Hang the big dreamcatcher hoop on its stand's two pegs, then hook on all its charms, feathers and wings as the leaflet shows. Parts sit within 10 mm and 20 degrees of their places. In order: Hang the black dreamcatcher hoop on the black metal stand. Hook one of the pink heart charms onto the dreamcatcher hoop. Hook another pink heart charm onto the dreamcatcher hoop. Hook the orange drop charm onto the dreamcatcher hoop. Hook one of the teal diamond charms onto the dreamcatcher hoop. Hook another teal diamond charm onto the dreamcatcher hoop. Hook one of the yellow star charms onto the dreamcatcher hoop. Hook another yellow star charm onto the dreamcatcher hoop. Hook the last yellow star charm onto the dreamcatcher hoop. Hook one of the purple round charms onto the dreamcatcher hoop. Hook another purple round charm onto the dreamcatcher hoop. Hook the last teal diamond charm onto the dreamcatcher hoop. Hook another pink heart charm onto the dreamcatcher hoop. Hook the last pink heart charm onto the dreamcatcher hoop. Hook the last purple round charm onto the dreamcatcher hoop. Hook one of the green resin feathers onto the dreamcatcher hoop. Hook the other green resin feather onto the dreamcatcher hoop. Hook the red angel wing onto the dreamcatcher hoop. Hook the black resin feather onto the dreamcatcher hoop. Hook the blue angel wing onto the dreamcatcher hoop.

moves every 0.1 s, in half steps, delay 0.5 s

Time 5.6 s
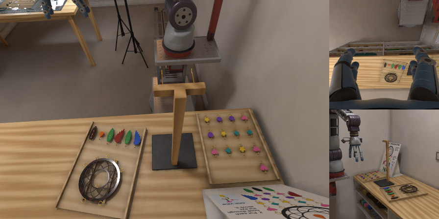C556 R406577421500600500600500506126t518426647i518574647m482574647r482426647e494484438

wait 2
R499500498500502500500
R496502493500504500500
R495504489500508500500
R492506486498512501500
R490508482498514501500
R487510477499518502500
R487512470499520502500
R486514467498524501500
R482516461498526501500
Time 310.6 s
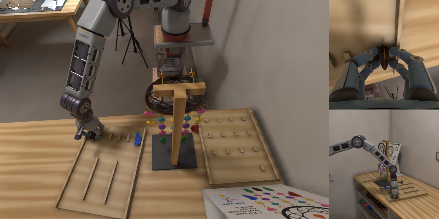C556 R413678337486599501402486514024t519480647i518520647m482520647r482480647e462555397

Rt500502500i500499500m500499500
Rt500505498i500494498m500494498r500507498
Rt500507497i500490497m500491497r500510497
hold
Ri500492498
hold
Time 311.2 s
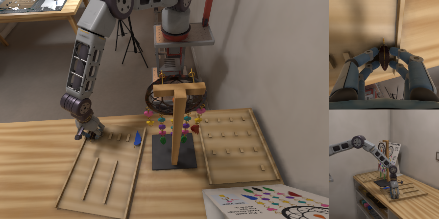C556 R413679337486599501402486514022t519482647i518519647m482519647r482482647e462555396

hold
hold
hold
R500496500
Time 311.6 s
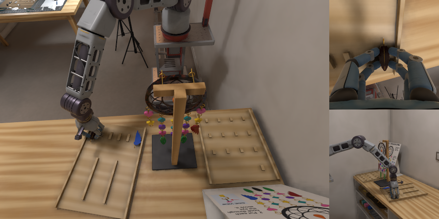C556 R413679337486599501402486514018t519483646i518518646m482517646r482484646e462555396

R500490500
R500482500
R502472499
R508454500496502501500
R518442497490504501500
R536452494482508501500
R552474493473512502500
R561492494471514502500
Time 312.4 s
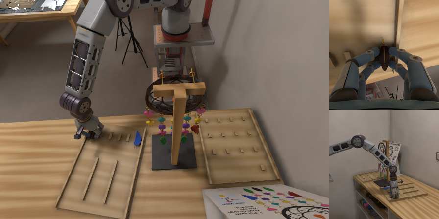C556 R414676337486599501402486514018t519483646i518518646m482517646r482484646e462553397

R558498497471512502500
R556502500471512500500
R555500502471512500500
R552500505471512502500
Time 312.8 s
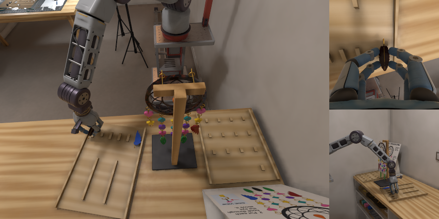C556 R419667336485599493403487519018t519483646i518518646m482517646r482484646e467540401

R550498508472512504500
R551494510472510504500
R551492510472508504500
R548488509472506504500
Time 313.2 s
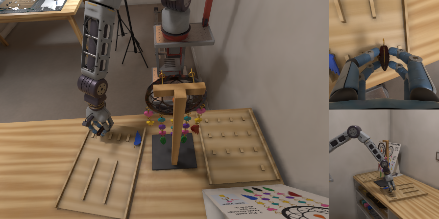C556 R431666335482595474405491530018t519483646i518518646m482517646r482484646e472532403

R547486505473504506500
R546482501471500507500
R548482498471498509500
R554486499473494508500
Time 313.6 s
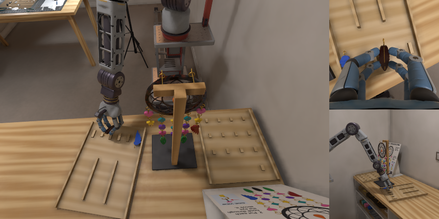C556 R441665336477587457408495539018t519483646i518518646m482517646r482484646e477527404

R562496498474488510500
R571504502475484507500
R580510503477482507500
R585508500475482506500
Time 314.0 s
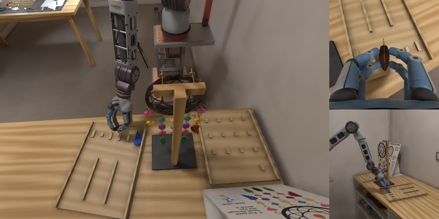C556 R450661337473576440409500542018t519483646i518518646m482517646r482484646e482525403

R586504495475482506500
R580496489473482506500
R571492485471484507500
R566492489469486507500
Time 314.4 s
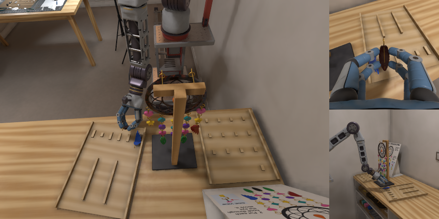C556 R464660336474562426406501534018t519483646i518518646m482517646r482484646e487529398

R567494495469486507500
R575502501473484508500
R582510503477482507500t500504499i500492497
R579514491483484505500
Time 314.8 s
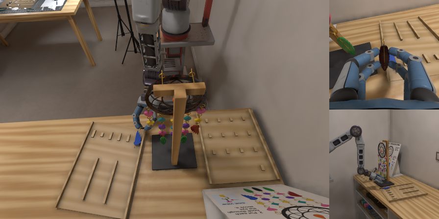C556 R482660334482546413402502521018t519483646i518518646m482517646r482484646e494538390

R566514476487488504500
R548506471490492503500
R531500476492496502500
R516496483494498502500
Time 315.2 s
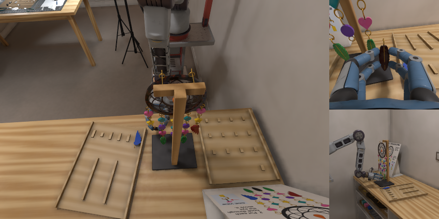C556 R497659333490527404401500511018t519483646i518518646m482517646r482484646e503549383

R507500489
hold
hold
hold
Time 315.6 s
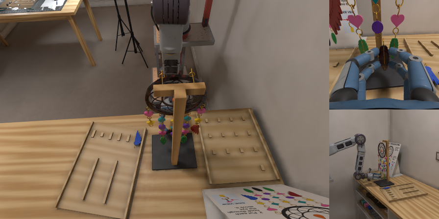C556 R509660329497518402400498503018t519483646i518517646m482517646r482484646e511555380

R497500497
R494500495
R495502491
R500502487
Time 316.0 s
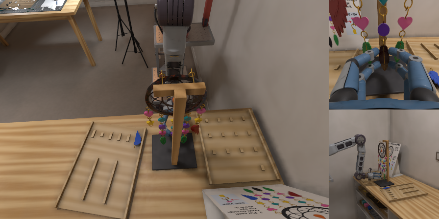C556 R511660327497517401400497503018t519483646i518517646m482517646r482484646e512556380

R502502487
R503502489
R501502489
R501504489
R502504491
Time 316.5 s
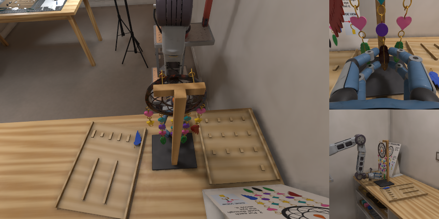C556 R510660326497517401400497503018t519483646i518517646m482517646r482484646e511556380

R502504493
R501502496
R499502498
R500504500498500499500
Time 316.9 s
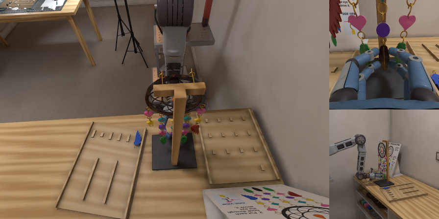C556 R510661323497517401400497503018t519483646i518517646m482517646r482484646e512556380

R500506500496502499500
R500508500496502499500
R502506499494502500500
hold
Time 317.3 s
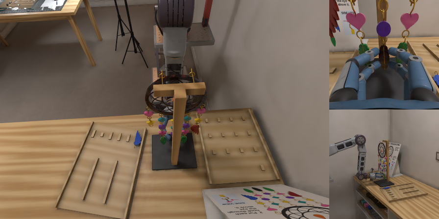C556 R511661322497517401400497503018t519483646i518517646m482517646r482484646e512557379

hold
hold
R500500500
hold
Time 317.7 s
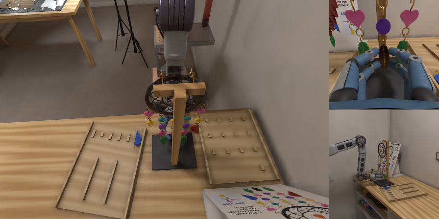C556 R510663322496513401400498504018t519483646i518517646m482517646r482484646e513560378

hold
R501500502t500504499i500495499m500495499r500506498
Rt500501500i500498500m500498500r500502500
Rt500499500i500501500m500501500r500499500
hold
Rt500499500r500499500
Rt500499500i500501500m500501500r500499500
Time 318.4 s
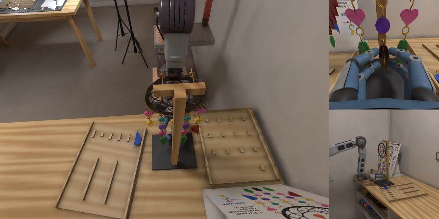C556 R511663322496512401400498504019t519483646i518517646m482517646r482484646e513561378

Rt500499500
R499500502m500501500
R500500506r500499500
R500498513t500499500r500498500
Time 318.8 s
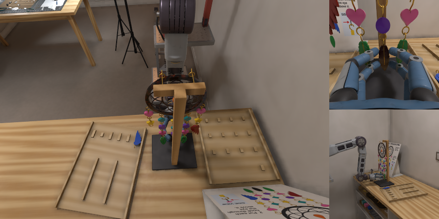C556 R511663322496512401400498504021t519481647i518519646m482519646r482482647e513561378

R499498519i500501500m500501500
R500498527r500498500
R501498531
R501498533
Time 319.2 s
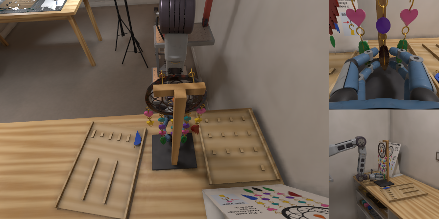C556 R511663323496512401400498504023t519480647i518519646m482519646r482482647e513561378

R500500529
R501500518
hold
hold
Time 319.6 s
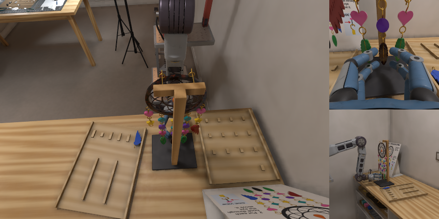C556 R511662328496513401400498504025t519479647i518520646m482520646r482480647e513561378

R500500500
R498500501t500501500r500501500
R487500506506500498500
R474498512512502498500t500502500i500499501m500499501r500502500
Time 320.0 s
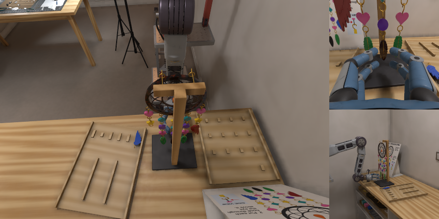C556 R511662332496512401400498504025t519479647i518520646m482520646r482479647e513561378

R460496518522500496500i500499500m500499500r500502499
R451496519527500494500t500505498i500494498m500494498r500507498
R443492511529498493500t500502500i500498500m500499500r500502500
R443492498530498495500t500501500i500499500m500499500
R436490494530500495500t500503499i500495499m500495499r500504499
R435490492529500493500t500500501i500499500m500499500r500500501
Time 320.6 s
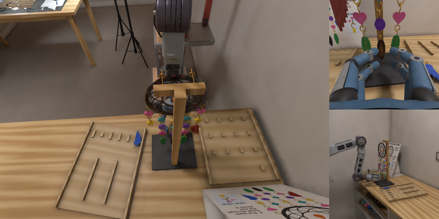C556 R507662334495518402400499505023t519481647i518520647m482520647r482480647e507556380

R434492495529502493500t500503499i500496499m500497499r500504499
R439496499531502493500t500498501i500502501m500502501r500498501
R447504505531500493500
R456512513533498492500
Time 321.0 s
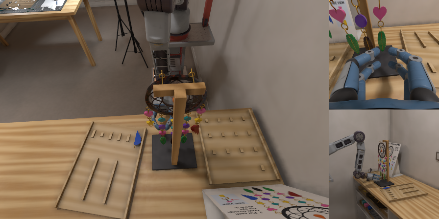C556 R496661335497538407400502504018t519483646i518517646m482518646r482483646e495542388

R468524518534496494500
R479530521533494492500
R485528513533494490500
R485520505531496491500
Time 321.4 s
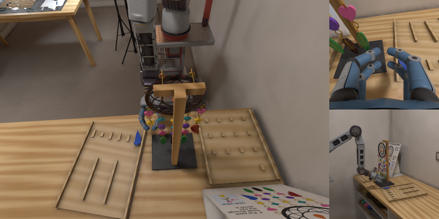C556 R483661335499556417400506506014t519485646i518515646m482516646r482485646e486531397

R482514497525498493500
R475510493522500496500
R471504486516502499500
R470500482515502502500
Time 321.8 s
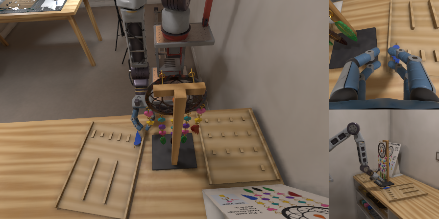C556 R477667339505574433401510504017t519483647i518516646m482517646r482484647e482528401

R473502481511502501500
R478506482509502502500
R488514487508500500500
R496518493506500500500
